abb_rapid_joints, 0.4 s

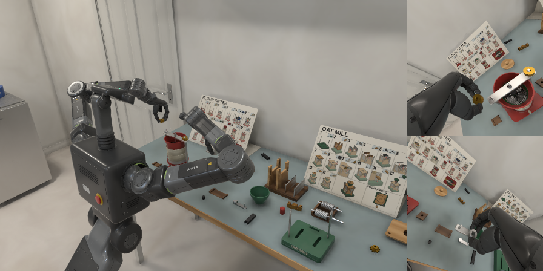R joints 131 58 -96 130 -95 87 -106, 395 -199 282, 0 -1 -100, 100 -4 0, 15, tips 15 32 124, 24 63 125, 6 62 124, -10 43 56, -22 42 51. L joints 142 55 -112 119 89 -74 61, 443 213 300, 1 0 -100, -100 3 -1, 20, tips 14 -27 124, 23 -62 126, 6 -62 125, -10 -43 56, -22 -42 51. Torso joints 261. Base. Camera -492 -1056 991, 62 64 -46, 70 -71 -6
T_ROB_R: MoveAbsJ [130.7,57.7,-96.3,129.8,-94.7,86.7,-106.0], vmax, fine, tool0;
T_ROB_R: g_MoveTo 14.9;
T_ROB_R: Set_thumb [15.3,32.2,123.7];
T_ROB_R: Set_index [23.6,62.5,124.8];
T_ROB_R: Set_middle [6.3,61.7,124.4];
T_ROB_R: Set_ring [-9.8,43.1,55.6];
T_ROB_R: Set_little [-21.9,41.6,50.7];
T_ROB_L: MoveAbsJ [142.0,55.3,-112.4,119.1,89.3,-74.3,61.4], vmax, fine, tool0;
T_ROB_L: g_MoveTo 19.9;
T_ROB_L: Set_thumb [14.3,-27.3,124.3];
T_ROB_L: Set_index [23.4,-62.1,125.5];
T_ROB_L: Set_middle [6.2,-62.4,125.3];
T_ROB_L: Set_ring [-9.8,-43.4,55.5];
T_ROB_L: Set_little [-21.8,-41.8,51.0];
Set_torso [261.3];
Set_base [0.0,0.0,0.0];

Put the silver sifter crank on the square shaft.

T_ROB_R: MoveAbsJ [130.8,57.7,-96.3,129.8,-94.7,86.7,-106.0], vmax, fine, tool0;
T_ROB_R: g_MoveTo 0.2;
T_ROB_R: Set_thumb [15.5,42.9,120.6];
T_ROB_R: Set_index [22.6,56.4,123.3];
T_ROB_R: Set_middle [6.2,56.2,122.0];
T_ROB_R: Set_ring [-9.9,43.4,55.4];
T_ROB_R: Set_little [-21.6,41.6,50.7];
T_ROB_L: MoveAbsJ [143.4,48.9,-114.3,119.4,87.2,-82.4,82.6], vmax, fine, tool0;
T_ROB_L: g_MoveTo 5.1;
T_ROB_L: Set_thumb [17.0,-40.4,120.7];
T_ROB_L: Set_index [21.9,-53.2,122.7];
T_ROB_L: Set_middle [6.0,-58.4,123.3];
T_ROB_L: Set_ring [-9.9,-43.6,55.3];
T_ROB_L: Set_little [-21.5,-41.7,51.0];
